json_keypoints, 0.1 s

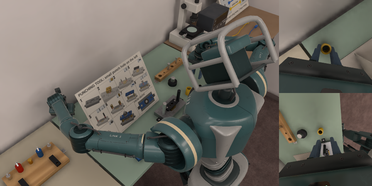R 323 -300 162, -1 0 -100, -100 -9 1, 31. L 652 309 37, 29 -25 -92, -65 -76 0, 30. Base. Camera -219 629 1066, 51 -49 -71, -68 -73 1
{"right": {"points": [323.7, -300.8, 282.3, 348.4, -297.9, 162.1, 297.4, -302.5, 162.5]}, "left": {"points": [616.9, 338.5, 147.7, 635.3, 289.9, 36.7, 668.0, 327.6, 36.8]}, "base": [0.0, 0.0, 0.000]}

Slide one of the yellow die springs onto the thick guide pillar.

{"right": {"points": [323.6, -300.9, 282.4, 348.3, -298.0, 162.2, 297.3, -302.6, 162.5]}, "left": {"points": [617.5, 340.8, 179.7, 643.3, 301.7, 68.7, 657.5, 316.1, 68.8]}, "base": [0.1, 0.0, 0.000]}
